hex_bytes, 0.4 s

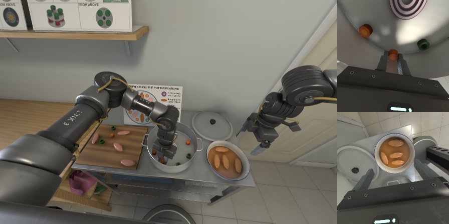R 358 440 272, 0 100 0, -12 0 -99, 110. L -30 606 251, -12 97 -21, 89 1 -46, 25. Base. Camera 665, 0 70 72, 100 0 0

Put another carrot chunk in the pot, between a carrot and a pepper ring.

80080080080080080000081B7FE866800800800D72800800800
